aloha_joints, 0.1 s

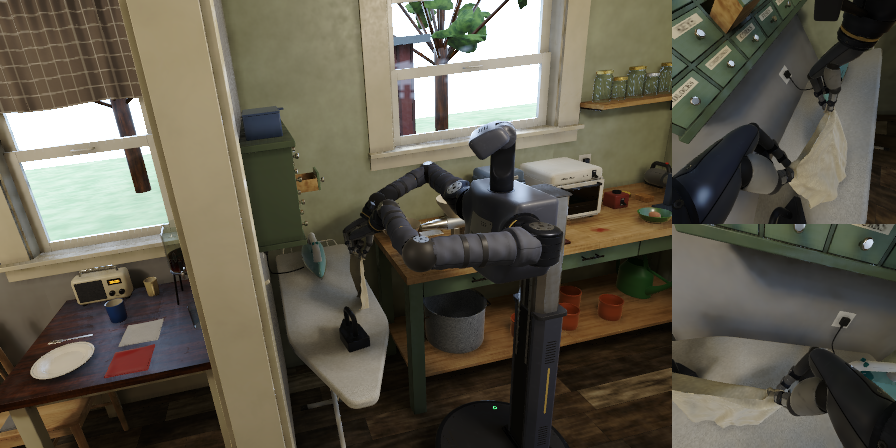R joints 56 97 -65 125 68 -40 66, 467 -369 1075, 14 39 -91, 95 -32 1, 0, tips 15 40 125, 16 54 126, 7 45 63, -10 43 56, -22 42 51. L joints 94 -1 -86 95 58 -69 60, 467 -202 1133, 7 -6 -100, -74 66 -10, 0, tips 15 -40 124, 17 -54 125, 6 -44 67, -10 -42 60, -21 -41 54. Torso joints 775. Camera 763 1162 1794, -14 -92 -36, -98 19 -10
[1.635, -0.011, -1.508, 1.663, 1.015, -1.210, 1.049, 0.00, 0.015, -0.040, 0.124, 0.017, -0.054, 0.125, 0.006, -0.044, 0.067, -0.010, -0.042, 0.060, -0.021, -0.041, 0.054, 0.976, 1.686, -1.126, 2.173, 1.189, -0.704, 1.154, 0.00, 0.015, 0.040, 0.125, 0.016, 0.054, 0.126, 0.007, 0.045, 0.063, -0.010, 0.043, 0.056, -0.022, 0.042, 0.051, 0.775]

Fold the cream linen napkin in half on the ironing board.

[1.629, -0.006, -1.514, 1.664, 0.966, -1.197, 1.076, 0.00, 0.016, -0.045, 0.123, 0.017, -0.049, 0.124, 0.006, -0.044, 0.067, -0.010, -0.042, 0.059, -0.021, -0.041, 0.053, 0.989, 1.688, -1.106, 2.174, 1.150, -0.706, 1.161, 0.00, 0.016, 0.054, 0.121, 0.018, 0.039, 0.121, 0.007, 0.044, 0.063, -0.010, 0.044, 0.056, -0.021, 0.041, 0.052, 0.775]
